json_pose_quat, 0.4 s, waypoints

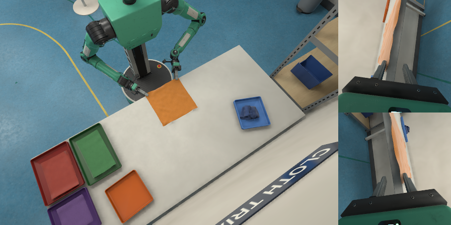R 404 -152 763, 85 47 -24, 27 0 96, 47. L 403 112 762, 85 -47 -24, -27 0 -96, 48. Base. Camera 1022 -309 2015, -31 17 -94, 52 85 -1
{"right": {"position": [0.404, -0.152, 0.763], "rotation": [0.277, 0.443, 0.649, 0.552], "gripper": 0.047}, "left": {"position": [0.403, 0.112, 0.762], "rotation": [0.278, -0.446, 0.648, -0.551], "gripper": 0.048}, "base": [0.000, 0.000, 0.000]}

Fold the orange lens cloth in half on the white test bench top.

{"right": {"position": [0.395, -0.152, 0.768], "rotation": [0.274, 0.441, 0.652, 0.553], "gripper": 0.037}, "left": {"position": [0.396, 0.113, 0.769], "rotation": [0.277, -0.447, 0.649, -0.550], "gripper": 0.035}}
